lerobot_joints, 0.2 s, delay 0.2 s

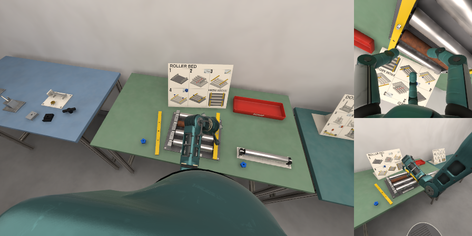R joints -13 11 96 -45 -80 -82, 564 25 137, 51 5 -86, -21 98 -7, 67, tips 0 -42 152, 37 21 152, -36 21 152. Torso joints 828. Base. Camera 96 26 861, 52 21 -83, 37 -93 0
{"j1.pos": -13.3, "j2.pos": 11.5, "j3.pos": 96.1, "j4.pos": -44.9, "j5.pos": -80.4, "j6.pos": -81.7, "grip.pos": 46, "thumb_x.pos": 0.0, "thumb_y.pos": -41.8, "thumb_z.pos": 152.4, "index_x.pos": 36.6, "index_y.pos": 21.1, "index_z.pos": 152.3, "middle_x.pos": -36.4, "middle_y.pos": 21.0, "middle_z.pos": 152.3, "t1.pos": 828.4, "forward.pos": 0.0, "left.pos": 0.0, "turn_left.pos": 0.0}

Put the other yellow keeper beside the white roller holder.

{"j1.pos": -2.2, "j2.pos": 21.0, "j3.pos": 82.0, "j4.pos": -26.4, "j5.pos": -67.2, "j6.pos": -135.5, "grip.pos": 46, "thumb_x.pos": 0.0, "thumb_y.pos": -41.9, "thumb_z.pos": 152.4, "index_x.pos": 36.7, "index_y.pos": 21.3, "index_z.pos": 152.2, "middle_x.pos": -36.8, "middle_y.pos": 21.1, "middle_z.pos": 152.2, "t1.pos": 828.4, "forward.pos": 0.0, "left.pos": 0.0, "turn_left.pos": 0.0}
